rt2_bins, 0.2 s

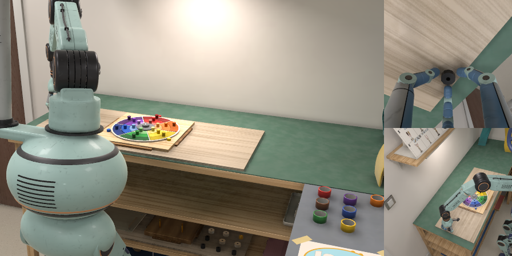R 473 390 26, -1 -1 -100, -5 100 -1, 40, tips 0 -28 147, 24 14 146, -24 14 146. Base. Camera -1238 -747 734, 89 29 -36, 32 -95 2

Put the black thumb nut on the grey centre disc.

0 128 128 127 128 128 128 184 128 128 128 128 128 128 128 128 128 128 128 128
